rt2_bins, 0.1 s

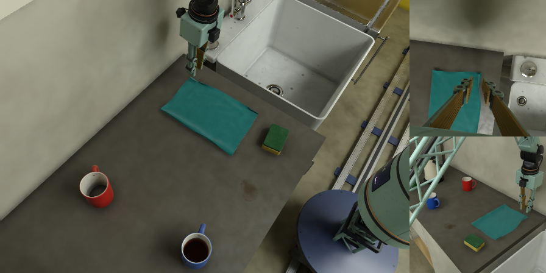R 877 95 88, 8 0 -100, -3 -100 0, 30. Base. Camera 431 779 971, 24 -45 -86, -82 -57 6

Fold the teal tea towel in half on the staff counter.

0 130 127 117 127 135 130 214 128 128 128
